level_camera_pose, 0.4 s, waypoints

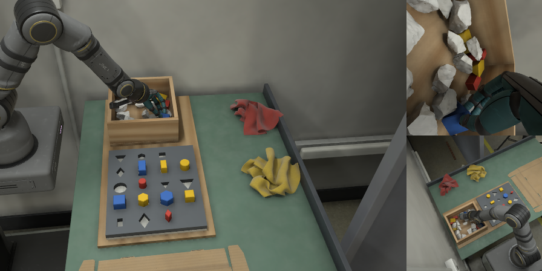R -99 841 1025, 49 86 -12, 22 1 98, 5, tips 13 29 104, 18 48 106, 3 45 104. Base. Camera 897, 3 67 74, 100 -5 0
R475710506549586488522501598005t500500500i500500500m500500500 B500500500

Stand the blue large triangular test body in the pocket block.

R475709505549586488522501598000t500505500i499496499
